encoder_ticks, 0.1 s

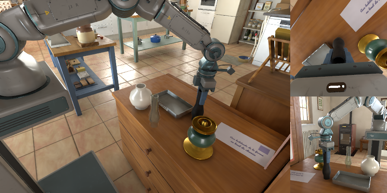R joints 19 72 -25 57 29 57 -5, 639 -342 125, 0 0 -100, -64 -76 0, 34. Torso joints 590. Camera 95 -625 533, 51 64 -57, 77 -63 -1
2267,2862,1761,2698,2379,2696,1996,34,590

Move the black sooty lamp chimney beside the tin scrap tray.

2268,2864,1761,2696,2379,2696,1995,70,590
